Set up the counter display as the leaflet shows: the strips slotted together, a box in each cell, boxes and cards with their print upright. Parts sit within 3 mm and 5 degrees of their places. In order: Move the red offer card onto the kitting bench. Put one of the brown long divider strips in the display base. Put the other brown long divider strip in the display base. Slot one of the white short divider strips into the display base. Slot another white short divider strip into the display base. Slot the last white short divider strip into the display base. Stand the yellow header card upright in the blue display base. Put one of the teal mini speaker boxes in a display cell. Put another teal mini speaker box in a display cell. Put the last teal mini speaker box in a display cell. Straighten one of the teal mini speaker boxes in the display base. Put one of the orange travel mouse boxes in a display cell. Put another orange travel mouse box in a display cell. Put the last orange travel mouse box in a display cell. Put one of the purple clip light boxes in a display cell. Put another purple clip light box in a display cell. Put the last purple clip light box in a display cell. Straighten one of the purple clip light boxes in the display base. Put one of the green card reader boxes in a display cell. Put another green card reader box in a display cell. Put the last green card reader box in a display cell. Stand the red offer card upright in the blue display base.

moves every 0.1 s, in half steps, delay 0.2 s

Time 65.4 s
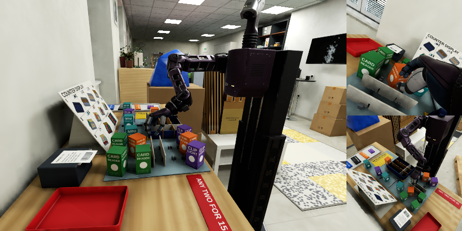C518 R480573408476592469406470484016t513525604i520553605m505555605r492534556l482533550e502506483

R502508499t500499500i500501500m500500501r499500500l500500501e501514502
Rt500500501i500500501m500500501r500500501l500500501
Rt499494502i501504501m500501501
hold
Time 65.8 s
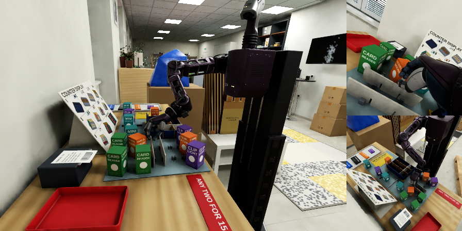C518 R480577408476592469406470484011t513529603i520551605m505553605r492533555l482533550e503511484

R502510499
R502528499t500499500
R502534499e506540504
R502532499e506542508
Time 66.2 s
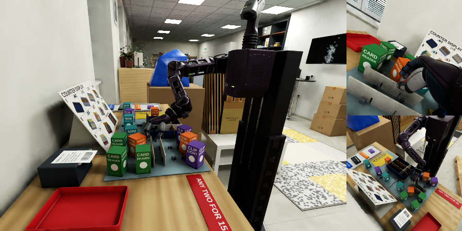C518 R480580408476592469406470484015t512525604i520553605m505553605r492534555l482533550e503513483

R503522501
R503508501
hold
Rt500502500i500499500m500498500
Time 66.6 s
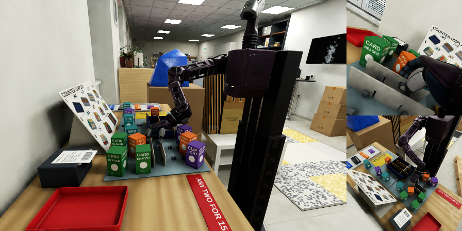C518 R480584408476592469406470484015t512525604i520554605m505553605r492534555l482533550e504519484

Rt500504500i500496500m500495500
Rt500504500
Rt500504500i500496500m500495500
Rt500504500i500496500m500495500
Rt500504500i500496500m500495500
